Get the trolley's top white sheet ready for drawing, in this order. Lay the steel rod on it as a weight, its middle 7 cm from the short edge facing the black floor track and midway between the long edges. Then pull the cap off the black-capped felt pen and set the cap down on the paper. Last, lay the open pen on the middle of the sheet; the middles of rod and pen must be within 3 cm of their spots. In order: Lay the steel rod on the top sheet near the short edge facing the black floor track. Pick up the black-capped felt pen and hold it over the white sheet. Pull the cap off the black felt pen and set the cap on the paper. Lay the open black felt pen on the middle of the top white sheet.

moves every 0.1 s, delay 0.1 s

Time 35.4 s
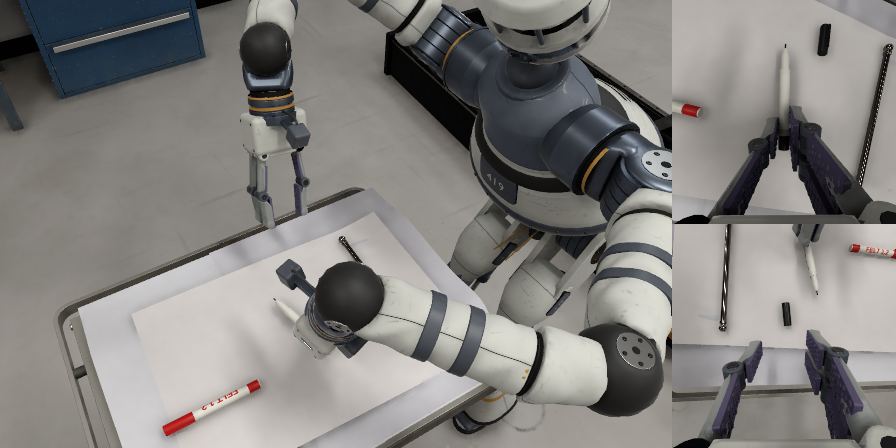C548 R480656410504591459413484454065e489597499 L495673358484592537570484570012e569633323

R487483544501512498500e501523542 L500505500
R489488535502509498500e501520530 L500505500
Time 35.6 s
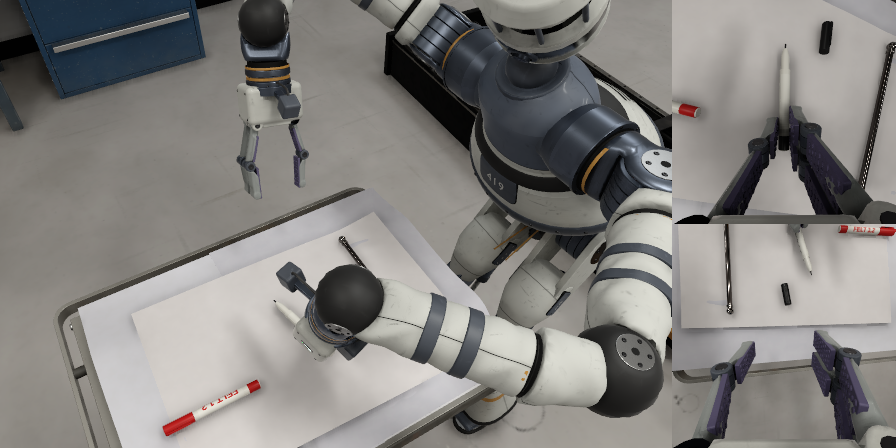C548 R477652420502591459409484462071e490602509 L495674358484592537570484570012e569633323

R492492523502506499500e500514516 L499503500
R497496511 L500503500
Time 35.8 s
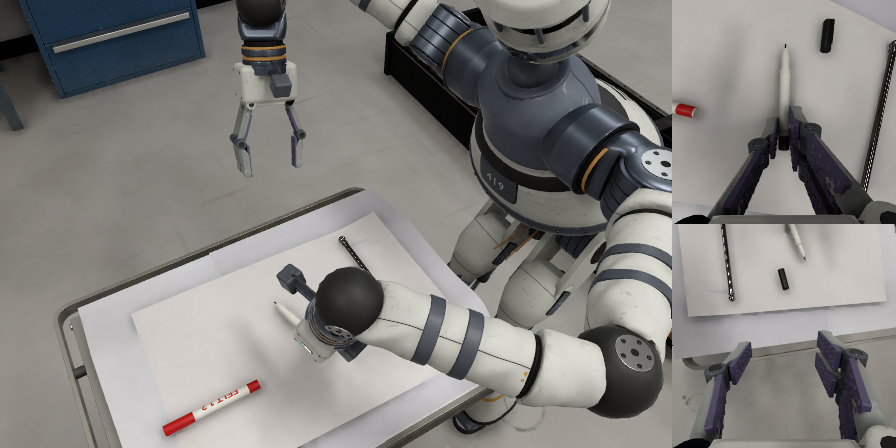C548 R475650425500591460407485466072e490605514 L495674358484592537570484570012e569633323

R499499504
hold
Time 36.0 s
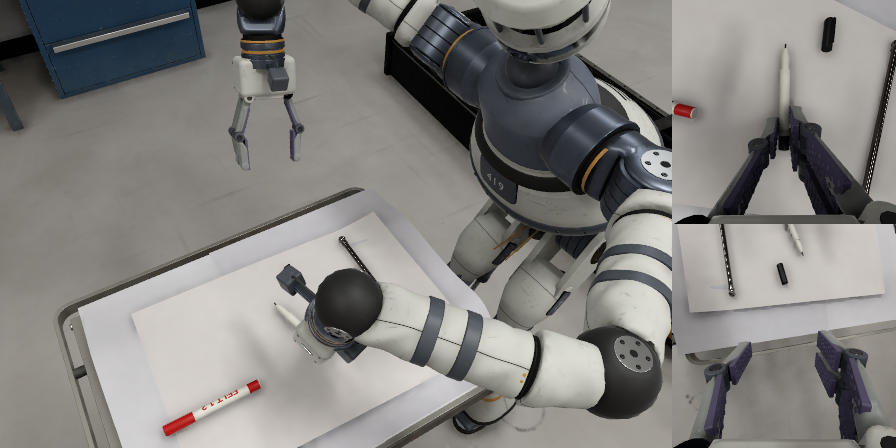C548 R475649426500592460407486467072e490605514 L495675358484592537570484570012e569634323

hold
R500501500500501500500
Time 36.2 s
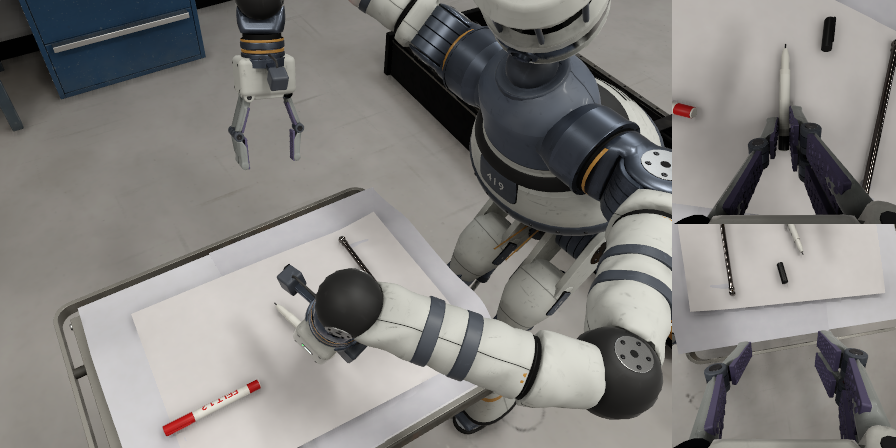C548 R475649426500592460407486466072e490605514 L495675358484592537570484570012e569634323

hold
R500500500500500500500 L500501500
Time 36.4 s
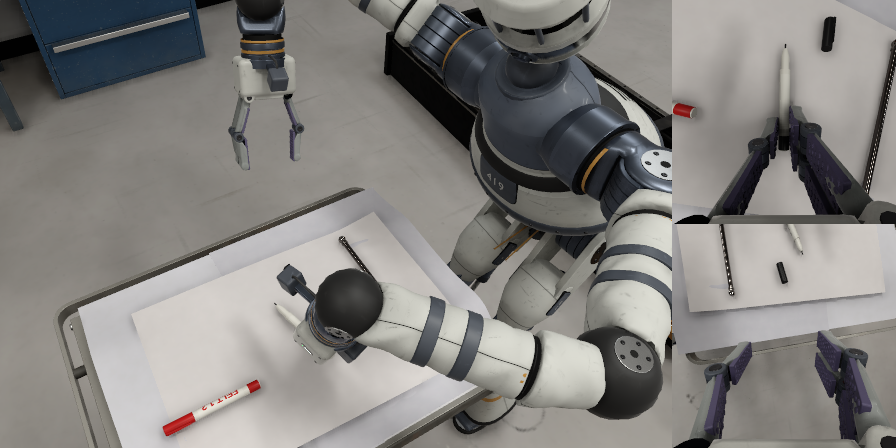C548 R475650426500592460407486467072e490605514 L495675358484592537570484570012e569634323

L500501500500500500510
hold
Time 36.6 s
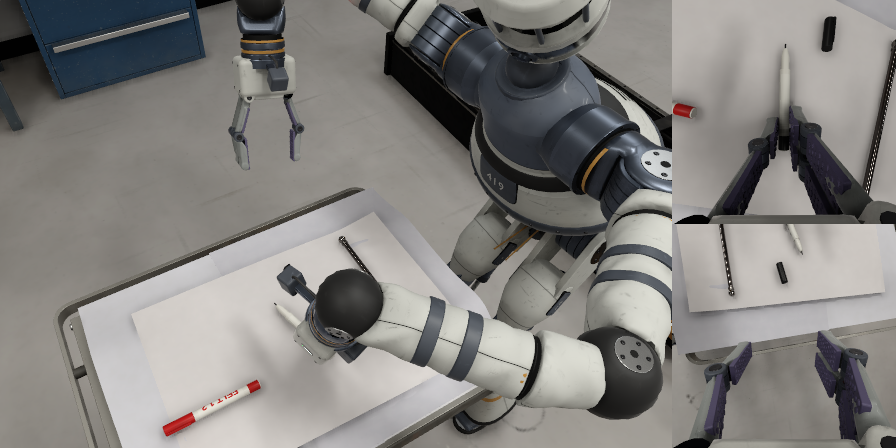C548 R475650426500592460407486467072e490605514 L495675358484592537570484570012e569634323

hold
hold
hold
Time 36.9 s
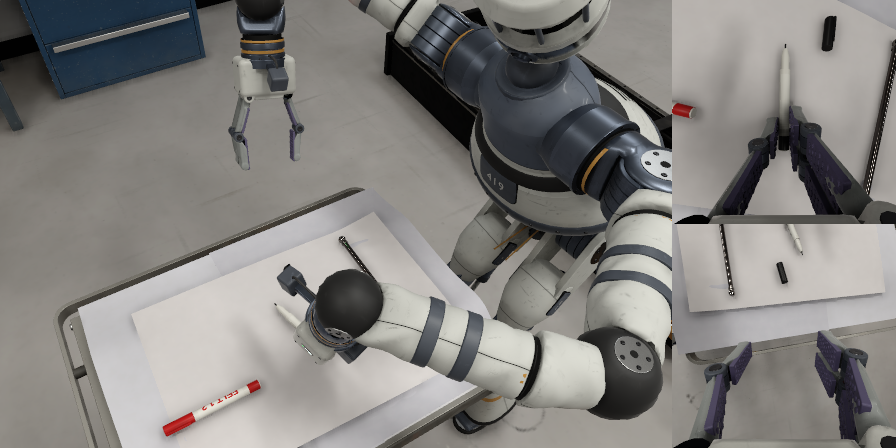C548 R475650426500592460407486467072e490605514 L495675358484592537570484570013e569634323

hold
hold
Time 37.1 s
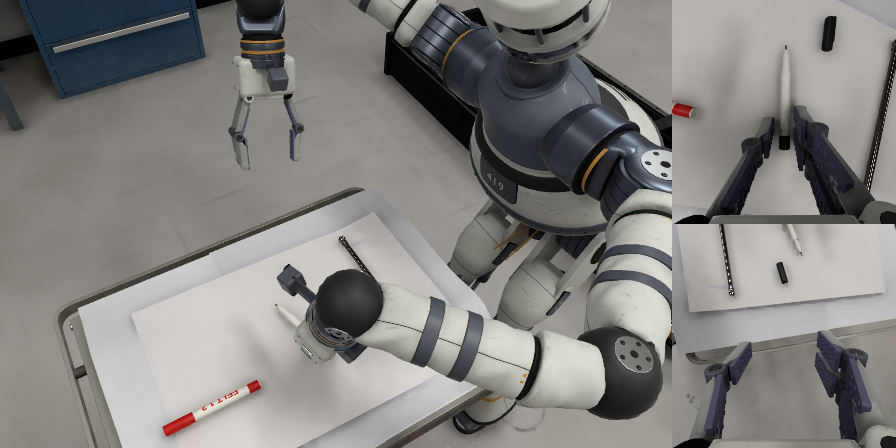C548 R475650426500592460407486467072e490605514 L495675358484592537570484570022e569634323

hold
hold
hold
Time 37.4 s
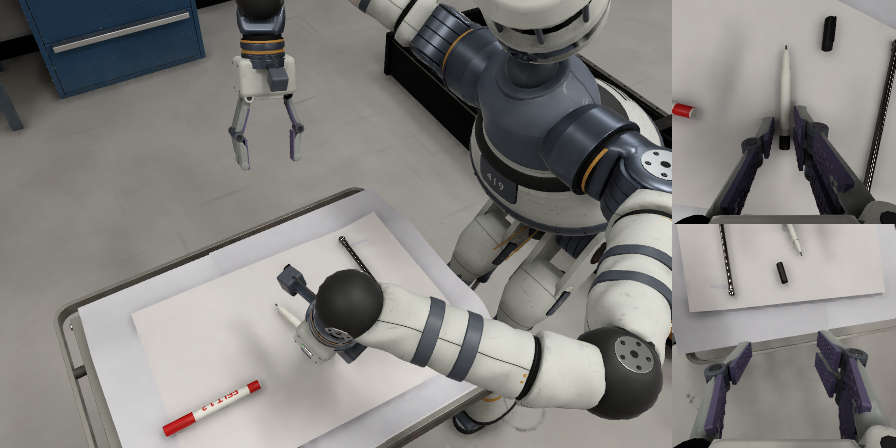C548 R475650426500592460407486467072e490605514 L495675358484592537570484570022e569634323

L500498500
L500496500
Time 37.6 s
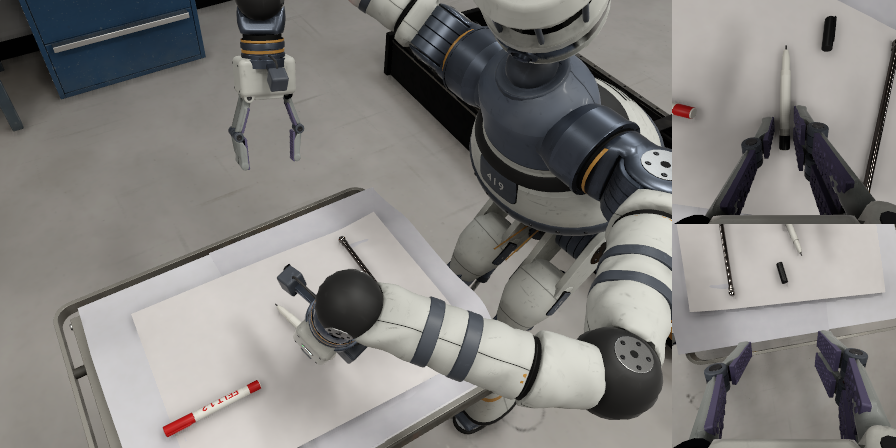C548 R475650426500592460407486467072e490605514 L495675358484592537570484570022e569634323

L500492500
L500488500
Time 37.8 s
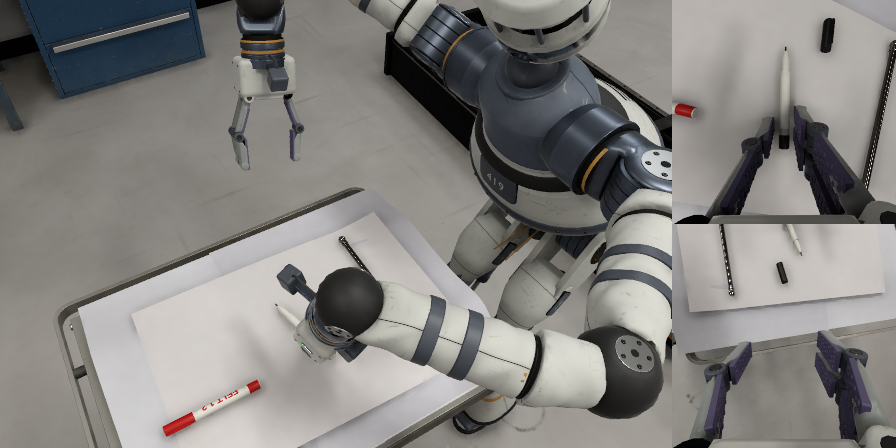C548 R475650426500592460407486467072e490605514 L495673358484592537570484570022e569633323

L503482496
L508477492500500500540
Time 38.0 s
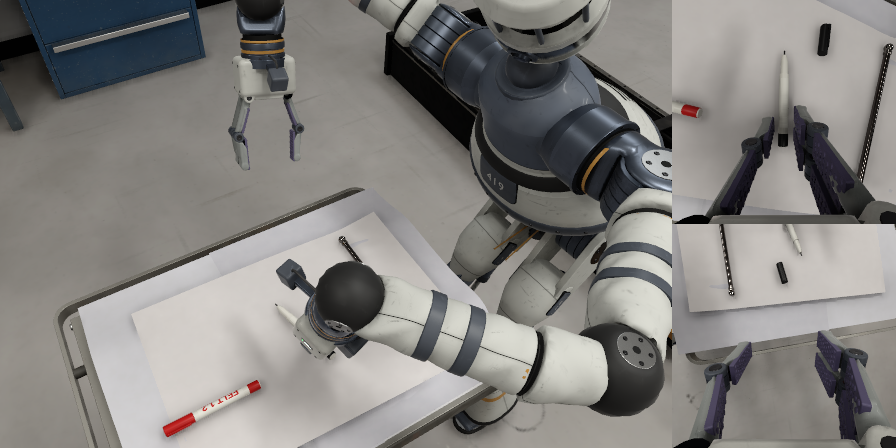C548 R475650426500592460407486467072e490605514 L495670357484592537570484570022e569631323

L516472485499499501540
L524468479497498502540e525491490
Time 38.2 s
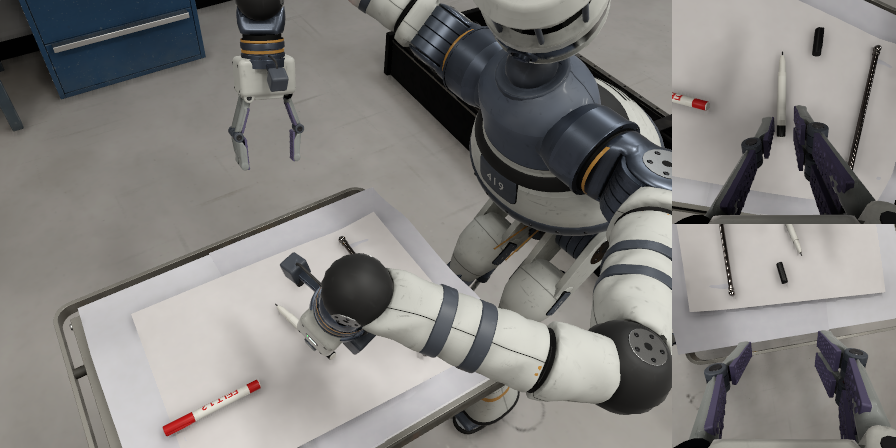C548 R475650426500592460407486467072e490605514 L498664354483592536569485570023e573628321

L531468474496498504540
L535471471495497504533
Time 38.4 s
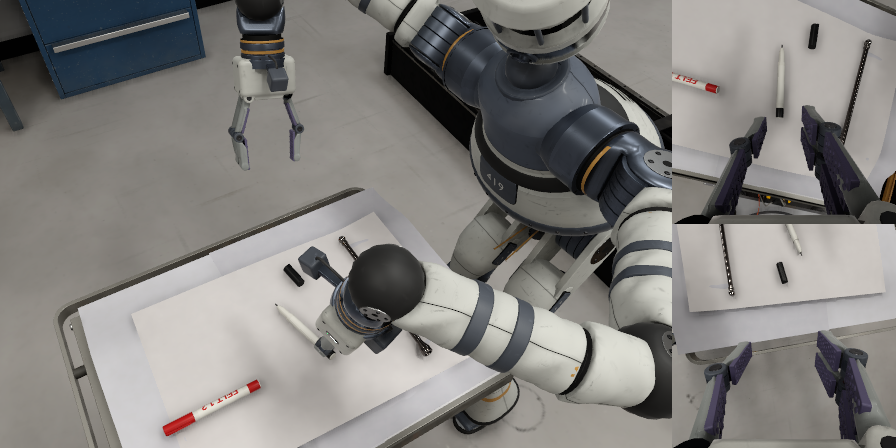C548 R475650426500592460407486467072e490606514 L505657349479592533569490572061e579627319

L535472471495497504500
L532475474495497503500
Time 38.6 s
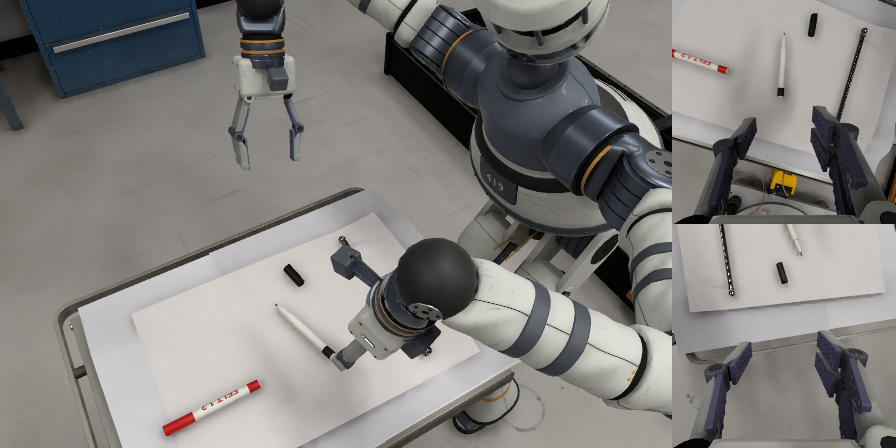C548 R475650426500592460407486467072e490606514 L512650342475592529567495574064e588625317

L525482480496498502500
L517488486498499501500
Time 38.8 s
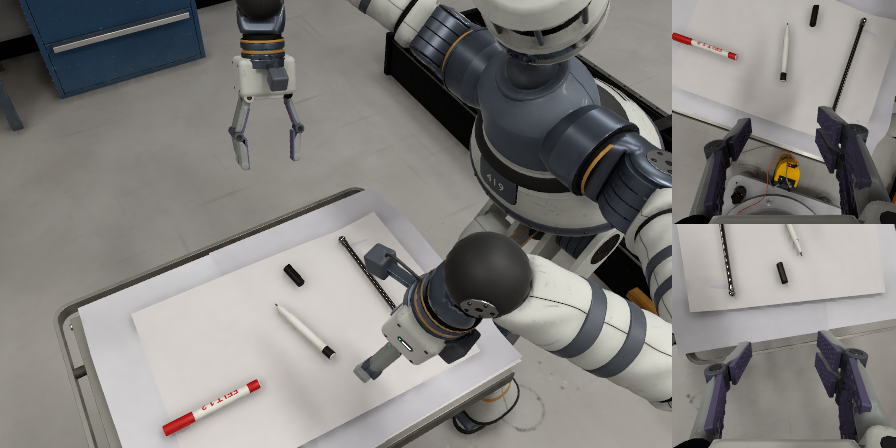C548 R475650426500592460407486467072e490606514 L518646338472593525566499575072e594624316

L508494493499499500500
L502498498
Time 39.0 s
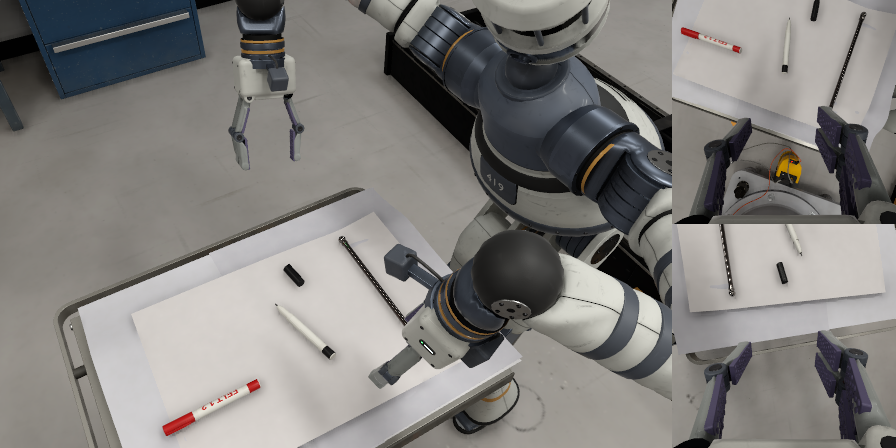C548 R475650426500592460407486467072e490606514 L520645336471593525565500576072e596623316

hold
L500500500
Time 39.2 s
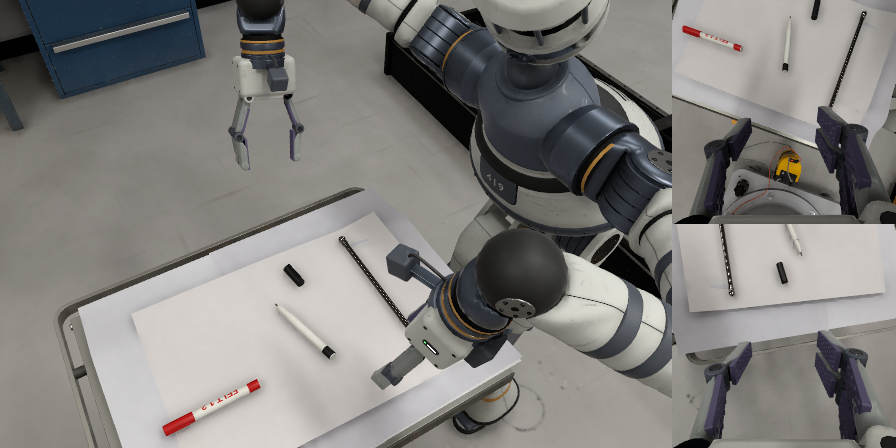C548 R475650426500592460407486467072e490606514 L520645336472593524565500576072e596623316

hold
hold
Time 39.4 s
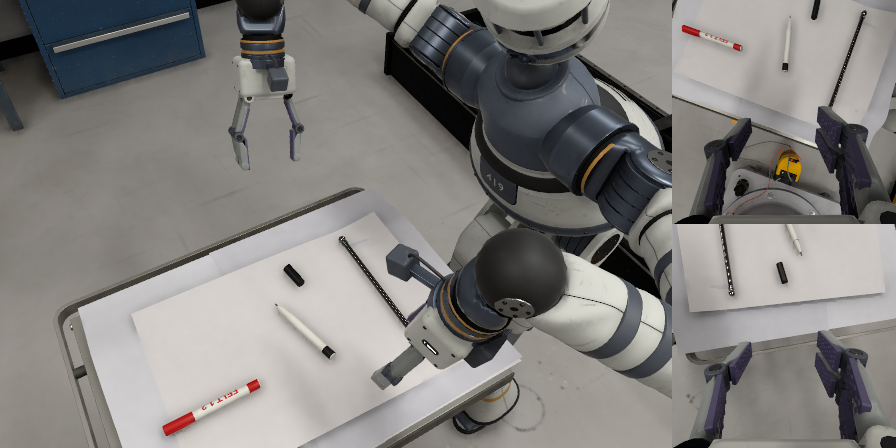C548 R475650426500592460407486467072e490606514 L520645336472593524565500576072e596623316

hold
hold
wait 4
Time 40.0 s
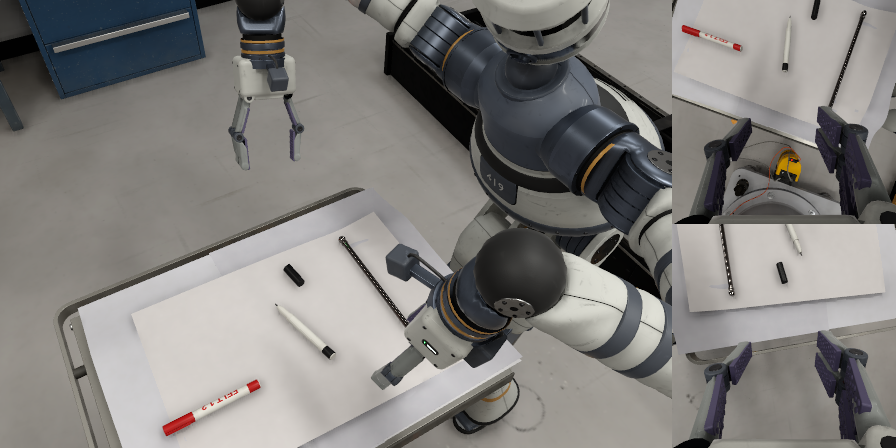C548 R475650426500592460407486467072e490606514 L520645336472593524565500576072e596623316

hold
hold
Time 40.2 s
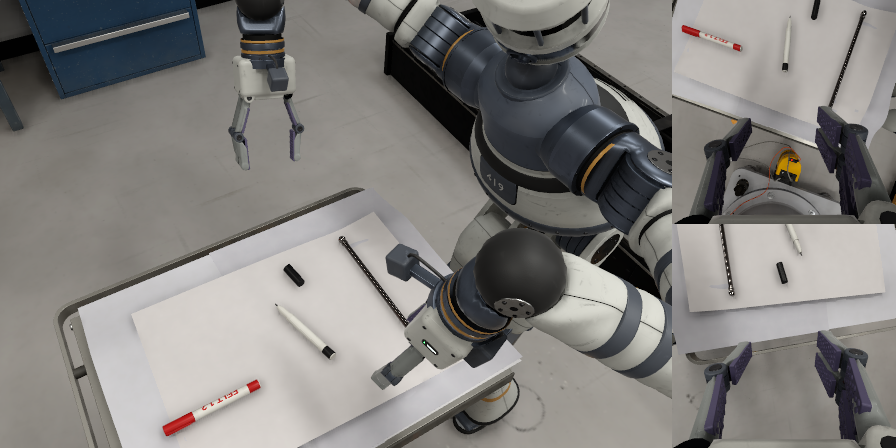C548 R475650426500592460407486467072e490606514 L520645336472593524565500576072e596623316

hold
hold
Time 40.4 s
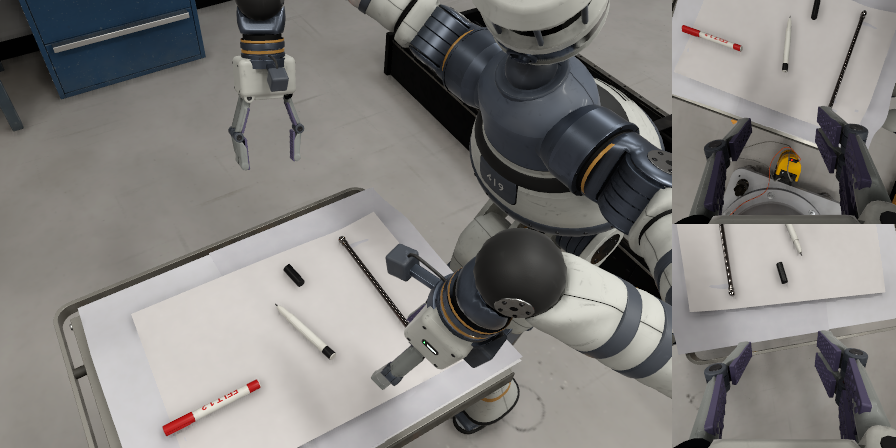C548 R475650426500592460407486467072e490606514 L520645336472593524565500576072e596623316

hold
hold
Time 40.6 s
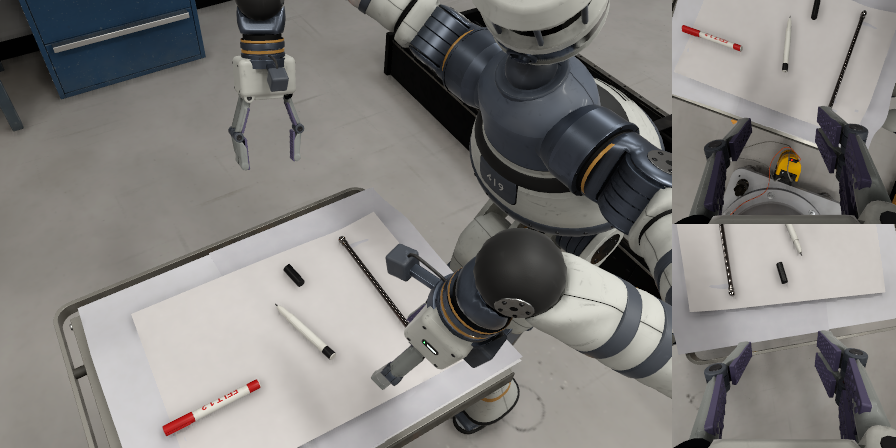C548 R475650426500592460407486467072e490606514 L520645336472593524565500576072e596623316

done
